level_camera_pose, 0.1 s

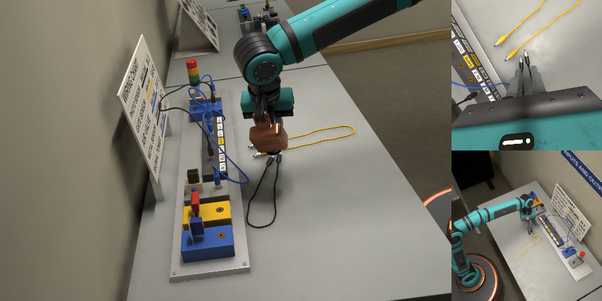R 42 528 969, 10 94 34, 98 -3 -20, 19. Camera 627, -7 50 86, 99 14 0
R511632492510594534598497480019

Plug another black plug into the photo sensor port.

R510640489509587548598500482019
